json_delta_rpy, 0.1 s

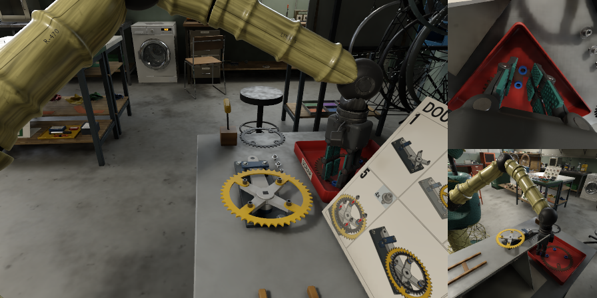R 719 -637 919, 0 -1 -100, 41 91 0, 30. Base. Camera 75 -714 1312, 74 47 -48, 53 -85 0

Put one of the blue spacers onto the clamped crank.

{"arm": {"position": {"x": -0.6, "y": 0.8, "z": -5.5}, "grip": 0.30}}
